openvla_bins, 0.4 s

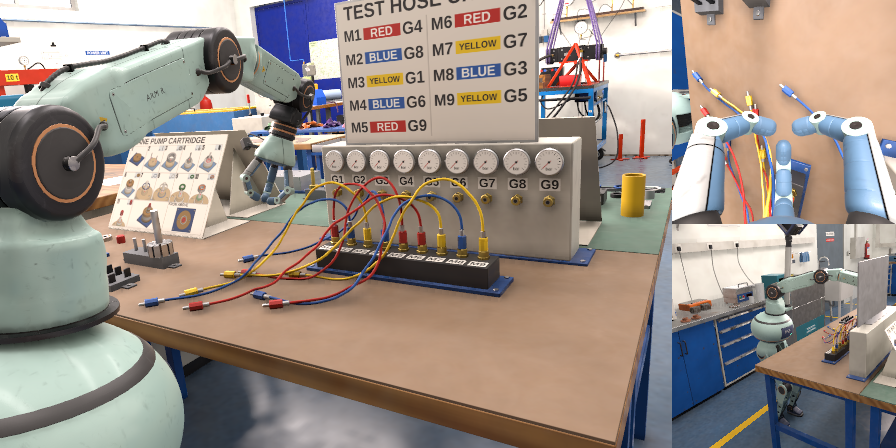R -164 -49 1218, -28 95 9, 81 18 56, 21, tips 0 -18 132, 16 9 132, -16 9 132. Base. Camera 1179, -9 -96 -25

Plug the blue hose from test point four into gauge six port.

126 177 144 117 141 129 36 128 128 128 128 128 128 128 128 128 128 128 128
